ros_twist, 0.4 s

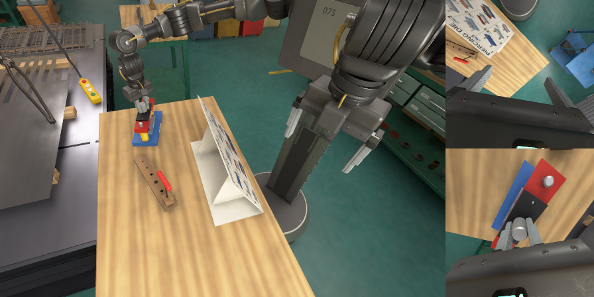R 475 -592 982, -1 1 -100, 100 1 -1, 28. L 510 132 1336, 0 0 -100, 0 100 0, 110. Base. Camera 844 169 1635, -52 -40 -76, -67 74 6

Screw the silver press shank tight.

right_twist: {linear: {x: -0.001, y: 0.001, z: 0.001}, angular: {x: 0.00, y: 0.00, z: 0.00}}
right_gripper: {position: 0.043}
left_twist: {linear: {x: 0.000, y: 0.000, z: 0.000}, angular: {x: 0.00, y: 0.00, z: 0.00}}
left_gripper: {position: 0.110}
cmd_vel: {linear: {x: 0.000, y: 0.000}, angular: {z: 0.000}}
